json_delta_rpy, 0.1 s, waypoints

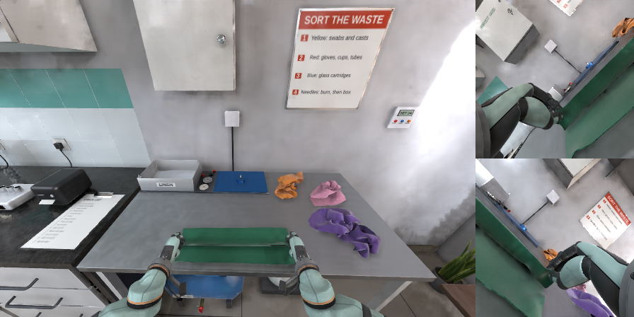R 469 -179 34, 64 0 -77, 77 -1 64, 0, tips 10 39 101, 19 45 104, 4 49 105. L 457 222 37, 64 0 -77, -77 0 -64, 0, tips 14 -38 102, 19 -47 105, 4 -46 105. Base. Head 2 27. Camera 107 3 600, 87 2 -50, 3 -100 0

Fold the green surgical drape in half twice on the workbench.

{"right": {"position": {"x": -10.7, "y": 0.4, "z": -11.7}, "rotation": {"roll": -0.1, "pitch": 0.3, "yaw": 0.4}, "thumb": {"thumb_x": 6.2, "thumb_y": 18.4, "thumb_z": -9.5}, "index": {"index_x": -2.3, "index_y": -14.9, "index_z": -7.7}, "middle": {"middle_x": 0.2, "middle_y": -10.6, "middle_z": -5.1}}, "left": {"position": {"x": -10.1, "y": -0.4, "z": -12.1}, "rotation": {"roll": 0.0, "pitch": 0.3, "yaw": 0.0}, "thumb": {"thumb_x": 2.4, "thumb_y": -21.6, "thumb_z": -11.6}, "index": {"index_x": -2.4, "index_y": 18.3, "index_z": -8.4}, "middle": {"middle_x": -0.2, "middle_y": 8.9, "middle_z": -4.9}}}
